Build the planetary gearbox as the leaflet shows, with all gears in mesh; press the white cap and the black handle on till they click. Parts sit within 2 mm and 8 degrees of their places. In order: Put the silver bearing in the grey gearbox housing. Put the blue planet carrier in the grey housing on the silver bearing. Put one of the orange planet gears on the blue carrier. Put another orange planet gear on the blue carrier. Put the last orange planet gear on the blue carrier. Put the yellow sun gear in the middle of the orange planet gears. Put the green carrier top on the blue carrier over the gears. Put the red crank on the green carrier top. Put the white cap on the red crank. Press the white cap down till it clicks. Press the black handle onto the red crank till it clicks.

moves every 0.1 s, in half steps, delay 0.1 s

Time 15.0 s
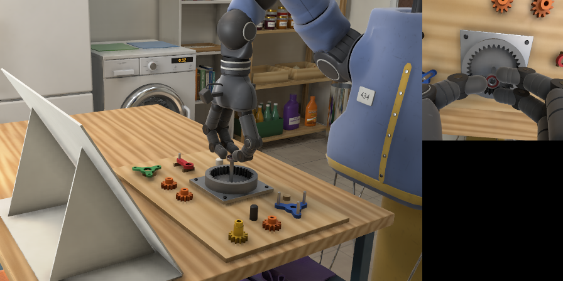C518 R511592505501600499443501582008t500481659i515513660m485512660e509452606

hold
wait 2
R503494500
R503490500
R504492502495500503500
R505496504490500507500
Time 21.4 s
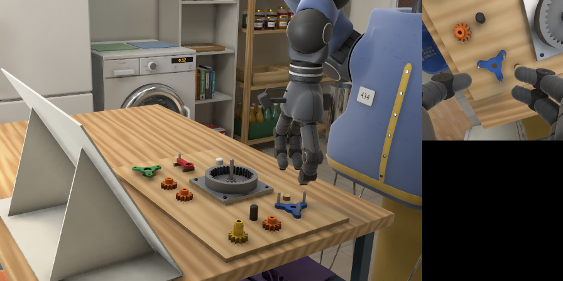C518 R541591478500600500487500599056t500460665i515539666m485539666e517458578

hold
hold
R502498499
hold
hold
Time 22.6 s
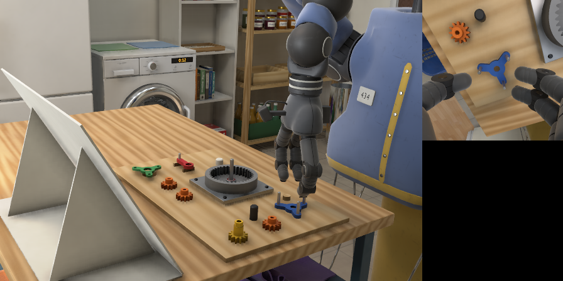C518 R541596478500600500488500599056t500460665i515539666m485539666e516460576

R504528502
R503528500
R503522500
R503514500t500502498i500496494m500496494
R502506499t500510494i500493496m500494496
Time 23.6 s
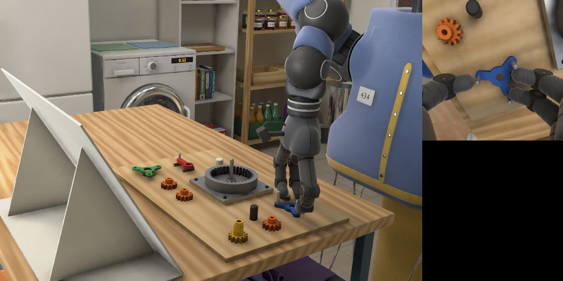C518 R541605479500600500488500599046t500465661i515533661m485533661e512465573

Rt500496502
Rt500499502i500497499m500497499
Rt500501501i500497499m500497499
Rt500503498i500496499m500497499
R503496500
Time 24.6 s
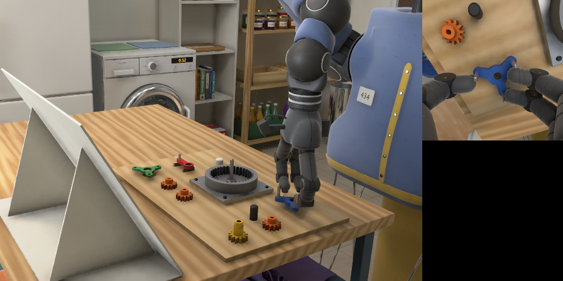C518 R541600479500600500490500599037t500468658i515527659m485527659e513462575

R473408524503526500500t500502501i500502501m500502501
R504502499500498500500
hold
hold
hold
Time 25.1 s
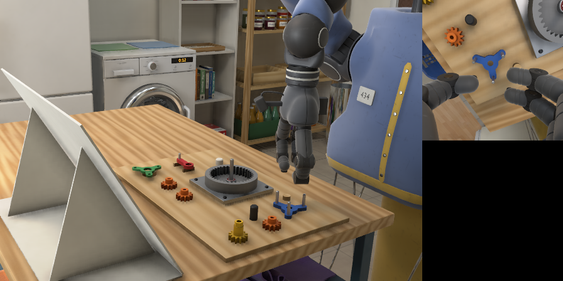C518 R539593480501600500496500600035t500470659i515527660m485528660e514459579

hold
R500500500500510500500t500499500i500502500m500502500
R498506494500520500500t500492502i500510505m500510505
R496512491500524500500t500489507i500511507m500511507
R496516491501526502500
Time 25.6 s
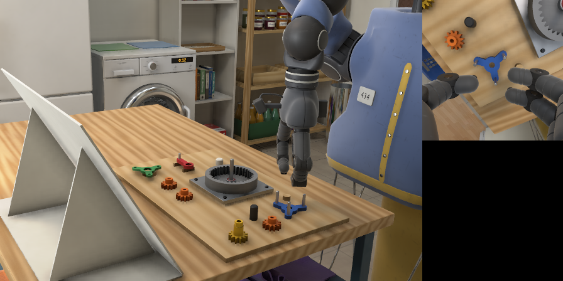C518 R539593480501600500503500600039t500469659i515530661m485530661e513460579

R499522491501526502500e492520481
R500530490500522500500t500499501e490524480
R503532493498512501500
R503530498
R503524500
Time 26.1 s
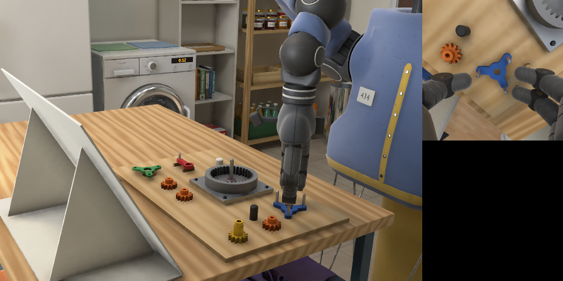C518 R538600477500600500522500597056t500460666i515539667m485539667e511465575

R503518500500500500500
R503512500
R502506499
hold
hold
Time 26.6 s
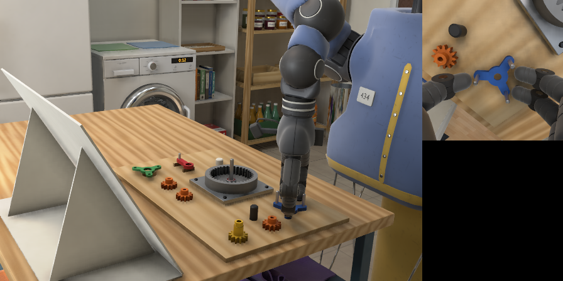C518 R538605477500600500523500597056t500460665i515539667m485539667e509468573

hold
R503498500t500508494i500492493m500492493
Rt500506497i500499500m500499500
Rt500503499i500499500m500499500
R503498500t500503497i500498497m500498497
Rt500505497i500494495m500497495
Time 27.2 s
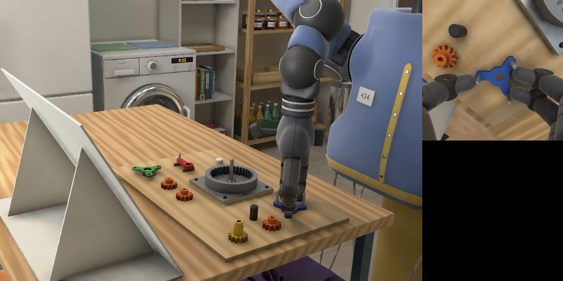C518 R538605477500600500523500597049t500465662i515536666m485536665e509468573

Rt500502499i500502500m500502500
Rt500497502i500502502m500501502
Rt500498501i500501501m500499501
hold
Rt500501499i500498498m500498498
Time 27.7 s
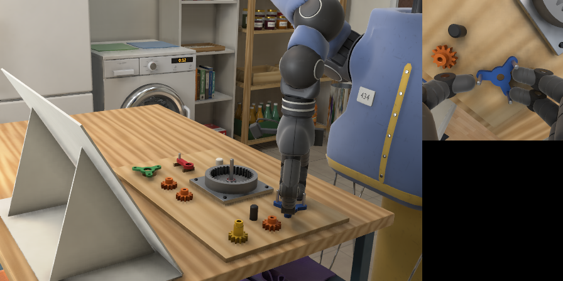C518 R538605478500600500523500597046t500465661i515535664m485534663e509468573

Rt500503498i500498497m500498497
Ri500498497m500498498
Rt500497499i500498498m500498498
Ri500495499m500503500
Rt500504499i500498499m500498499
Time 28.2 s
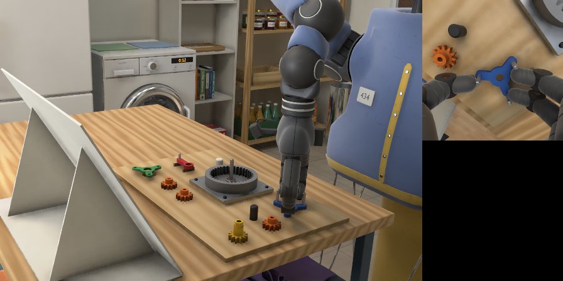C518 R538605478500600500523500597044t500466659i515532660m485532660e509468573

Rt500508498i500497499m500496499
R502492499
R502482499
R502464499500502500500t500503499i500498499
R502446499500504500500
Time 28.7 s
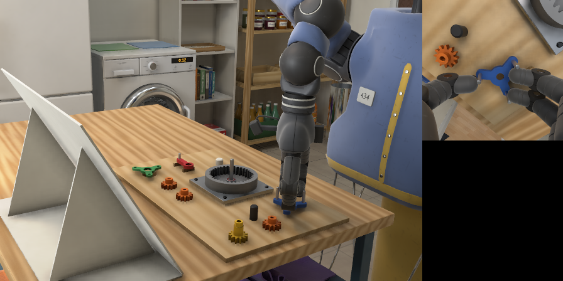C518 R538602477500600500523500597039t500469658i515530660m485532660e510467574

R493424507500506500500
R482408516500510500500e515458546
R464412533503514500500t500502499i500499500
R450434551503516500500t500498501i500501501m500500501
R518526484500494500500t500499501i500500501m500499500
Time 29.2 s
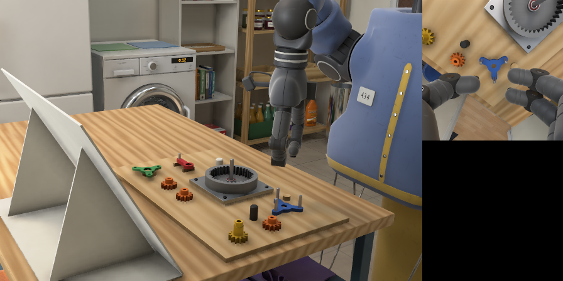C518 R532582483500600500531500595033t500472657i515528659m485529659e513457585

Rt500501500i500498500m500498500
R529532469501494502500m500497499
R503494498t500503499i500497499
hold
R505496504500504500500t500495501i500503501m500504501
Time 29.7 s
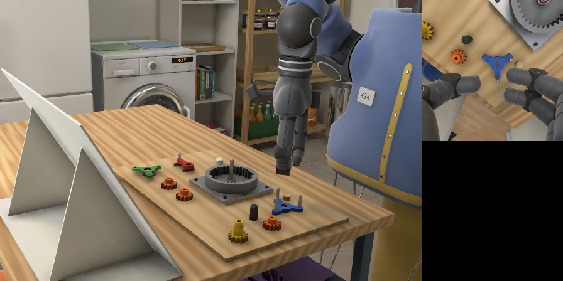C518 R535587479500600499528501596030t500473657i515526659m485526659e512460582

R507490503500514500500i500504501m500504501
R507492503500534500500e492504503
R505504504500562500500e480520497
R503516505502584499500
R502522503502590499500e466540490
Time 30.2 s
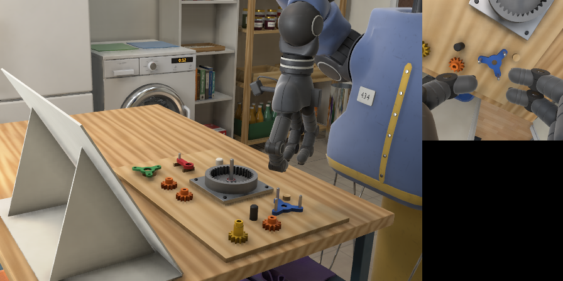C518 R536587481500600499559501581039t500468658i515530660m485530660e510461583

R503520500500590500500e471538487
R504520499500588500500e471538487
R503520498500590500500e471542487
R502524499500590500500e470546485
R503526500500574500500e475542486
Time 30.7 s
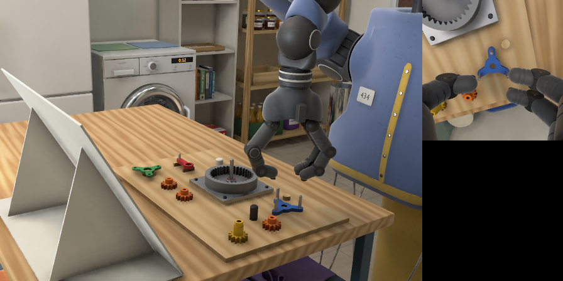C518 R536593481500600499599500510039t500468658i515530660m485530660e501471581

R504524499500546500500
R504518499500520500500
hold
R503500500
hold
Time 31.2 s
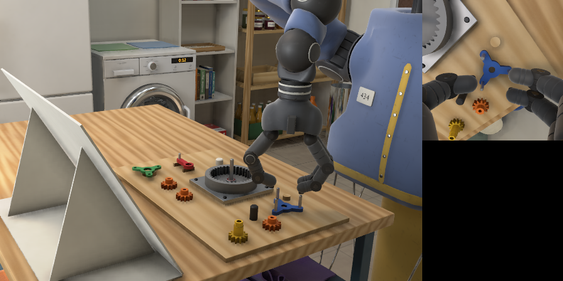C518 R536598481500600499598500481039t500468658i515530660m485530660e497478579

hold
R502500499
R500504500
R498510501
R500512500
R502512499
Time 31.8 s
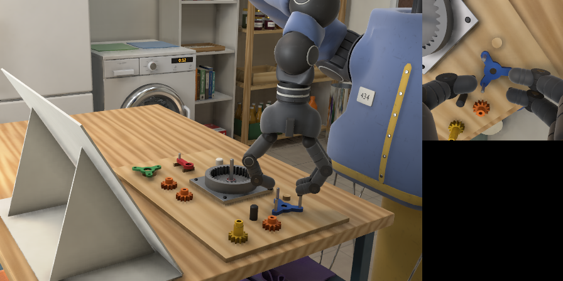C518 R535599481500600499598500481039t500468659i515530660m485530660e497478578

R504510499
R504510499
R503510500
R503510500
R503508500
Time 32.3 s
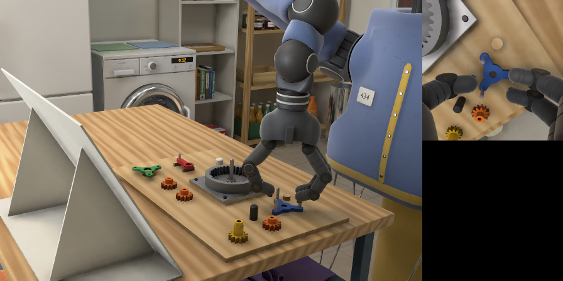C518 R536603481500600499598500481039t500468658i515530660m485530660e496480577

R503508500
R503508500
R504508499
R504508499
R503508500
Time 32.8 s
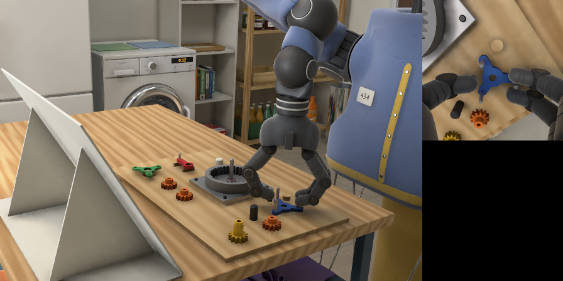C518 R536606481500600499598500481039t500468659i515530660m485530660e495482576

R503508500
R503508500
R502508499
hold
R502500499
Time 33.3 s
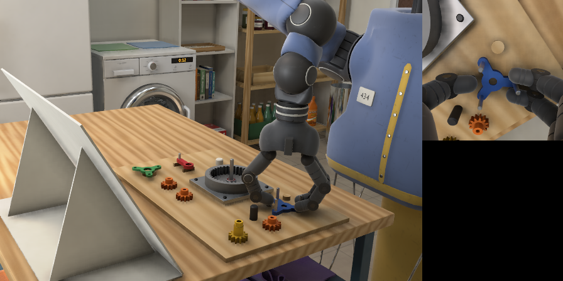C518 R536608481500600499598500481039t500468658i515530660m485530660e494484576

Rt500505500i500498500m500498500
Rt500514500i500489500m500489500
Rt500514500i500488500m500488500
Ri500488500m500488500
Rt500496499i500500499m500500499
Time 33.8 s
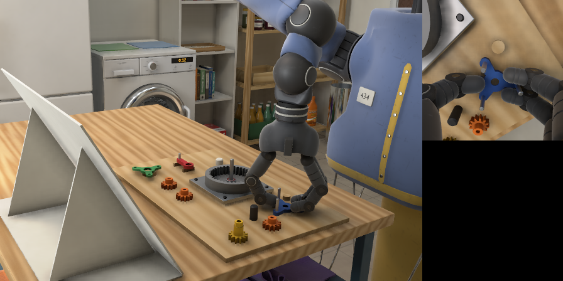C518 R536608481500600499598500481021t500478660i515522661m485522661e494484576

Rt500499497i500499497m500498497
Rt500502496i500498497m500498497
Rt500505497i500495498m500495498
Rt500505498
hold
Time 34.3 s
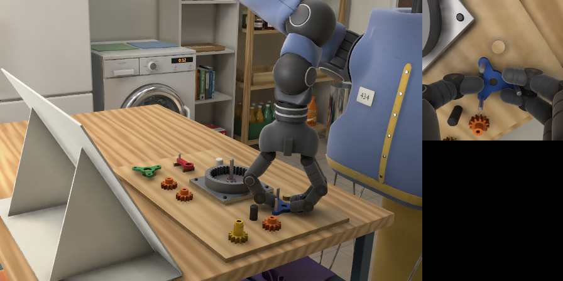C518 R536608481500600499598500481021t500477658i515521659m485521659e494484576

hold
R502490499
R503478498
R503458500500498500500
R498442504500496500500
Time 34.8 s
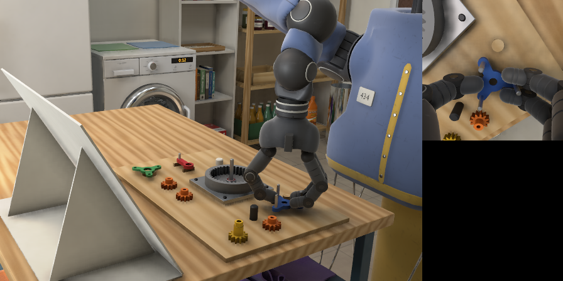C518 R536604481500600499598500482021t500477658i515521659m485521659e495482577

R491422511500492500500
R484410522500488500500e517448547
R468412535501486502500e512446561
R452428549503484500500e500460572
R437456563502484499500e484476580
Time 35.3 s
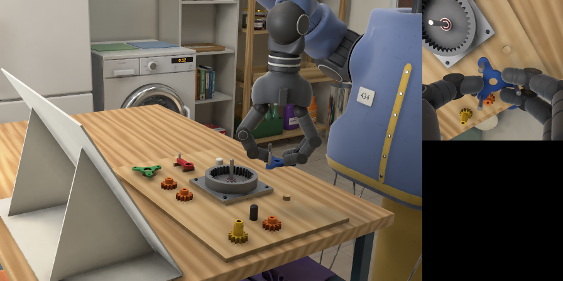C518 R530584487499600499600500491021t500477658i515521659m485521659e498471588

R428482571502484499500e476490584
R431498572501486502500
R443510561501488502500
R462524540501492502500
R481536518503494500500
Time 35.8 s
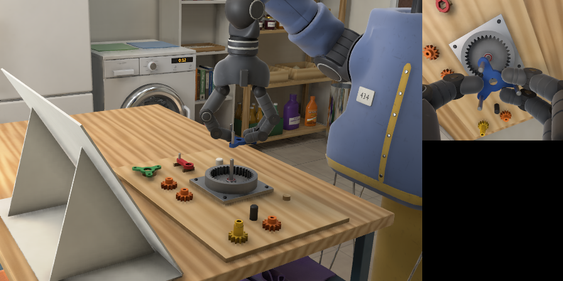C518 R512583505500600499600500504021t500477658i515521659m485521659e492469609

R495534506
R501526502
R503512500
Re500500503
hold
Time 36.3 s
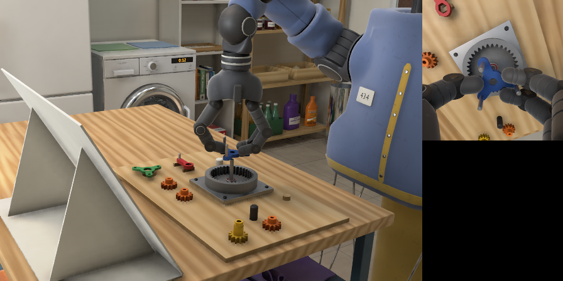C518 R511590506500600500600500506021t500477658i515521659m485521659e488473610

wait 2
R502498499
hold
R502500499498500501500
R502502499
R503504500
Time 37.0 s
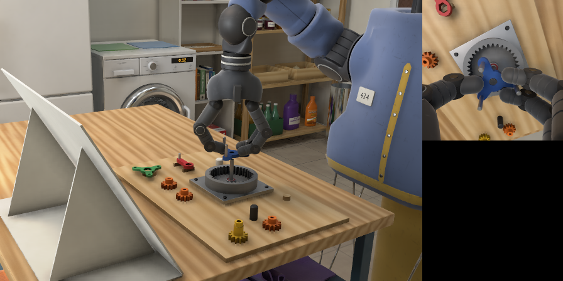C518 R510590506500600499600500506021t500477658i515521659m485521659e489473610

R503504500
R502504499
R502504499
R504504499
R504504499
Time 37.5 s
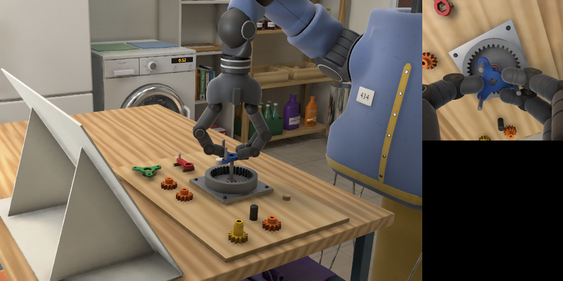C518 R510592506500600499600500506021t500477658i515521659m485521659e488474610

R502506499
R502506499
R503508500
R504510499
R503510500
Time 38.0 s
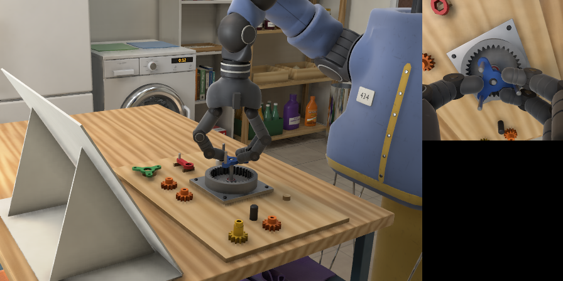C518 R510594506500600499600500506021t500477658i515521659m485521659e487475609

R503508500
R502508499
R503508498
R503510498
R503510500
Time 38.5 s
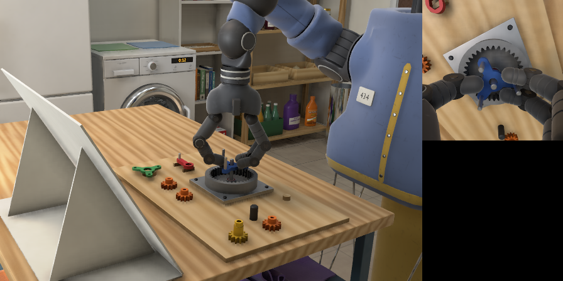C518 R510597506500600499600500506021t500477658i515521659m485521659e486477608

R503510500
R503508500
R502510499
R502508499
R503506500
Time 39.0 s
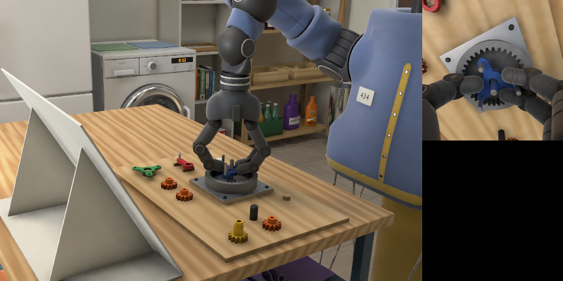C518 R510600506500600499600500506021t500477658i515521659m485521659e485479608

R503504500
R502504499
R502504499
R502504499
hold
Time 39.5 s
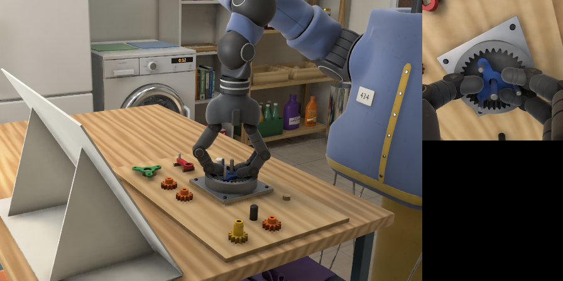C518 R510602506500600499600500506021t500477658i515521659m485521659e484480607

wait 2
R504498499
hold
R506498498
hold
R504500499
R503502500
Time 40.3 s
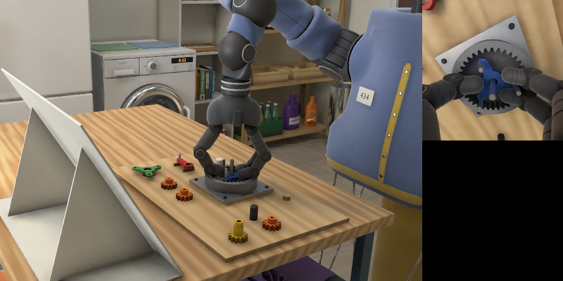C518 R511603506500600499600500506021t500477658i515521659m485521660e484480607

R503504500
R503498500
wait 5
R502496499t500503499i500498499m500498499
R502494499t500501500i500499500m500499500
Rt500498500i500502500m500502500
Rt500497500i500503500m500503500
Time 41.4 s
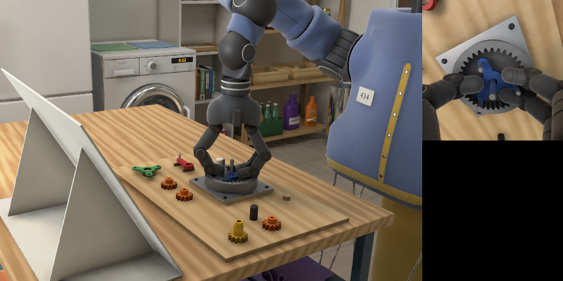C518 R511602506500600499600500506021t500477658i515521659m485521660e484480607

Rt500496500i500504500m500504500
hold
R503496500t500497500i500504500m500504500
R504486499t500495500i500506500m500506500
R503472498
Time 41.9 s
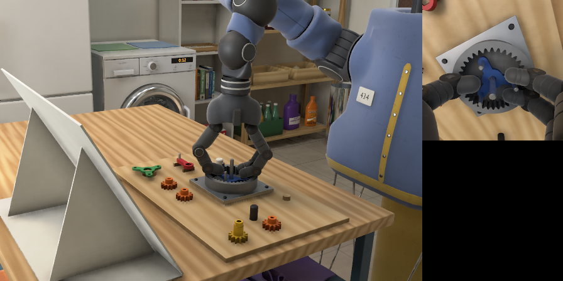C518 R511601506500600499600500506032t500471658i515526660m485526660e484480607

R504454492
R506444484
R515452460500502500500
R524468434500504500500e528486440
R540486408503506500500e534494409
